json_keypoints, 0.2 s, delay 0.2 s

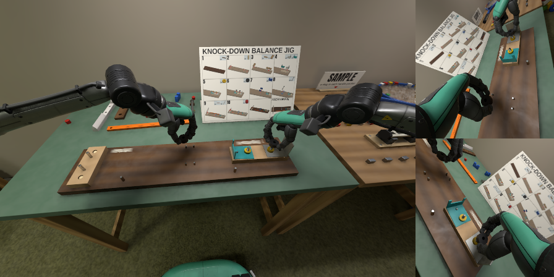R 448 -252 89, 1 -1 -100, 89 45 0, 22, tips 15 28 124, 24 65 125, 6 65 125, -10 43 56, -22 42 51. L 472 34 107, 0 1 -100, -64 77 1, 22, tips 15 -28 124, 24 -64 125, 6 -66 125, -10 -43 56, -22 -42 51. Base. Head -5 38. Camera 146 -8 434, 69 -7 -72, -9 -100 1
{"right": {"points": [447.3, -251.7, 209.0, 429.2, -262.0, 88.9, 466.9, -242.9, 89.0], "thumb": [15.1, 27.6, 124.1], "index": [23.7, 64.7, 124.9], "middle": [6.1, 65.0, 124.8], "ring": [-10.2, 43.0, 56.2], "little": [-22.1, 41.7, 51.0]}, "left": {"points": [472.1, 33.0, 227.3, 458.0, 49.9, 107.4, 485.2, 17.5, 107.1], "thumb": [15.1, -27.6, 124.4], "index": [23.5, -63.8, 125.0], "middle": [5.9, -65.9, 125.1], "ring": [-10.1, -43.0, 56.5], "little": [-21.8, -41.8, 51.2]}, "base": [0.0, 0.0, 0.000], "head": [-0.088, 0.662]}

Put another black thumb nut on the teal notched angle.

{"right": {"points": [446.6, -251.7, 206.0, 435.2, -258.6, 86.0, 459.5, -246.3, 86.1], "thumb": [16.2, 38.8, 121.2], "index": [22.7, 58.7, 123.1], "middle": [6.1, 60.1, 122.9], "ring": [-10.3, 43.1, 56.4], "little": [-21.7, 41.9, 51.2]}, "left": {"points": [471.9, 33.2, 227.4, 462.6, 44.3, 107.5, 480.2, 23.4, 107.3], "thumb": [15.1, -34.6, 122.4], "index": [22.7, -60.8, 124.0], "middle": [5.9, -61.9, 124.1], "ring": [-10.1, -42.1, 57.3], "little": [-20.9, -40.9, 52.2]}, "base": [0.1, 0.2, 0.000]}
